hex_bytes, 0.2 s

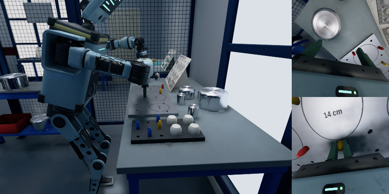R -12 370 1051, 1 100 0, 5 0 -100, 16. L -29 218 1482, 13 99 11, 61 0 -79, 110. Base. Camera 406, 0 34 94, 100 1 0

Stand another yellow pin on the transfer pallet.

8007FD80E800800800AD9800800800800800800000800800800
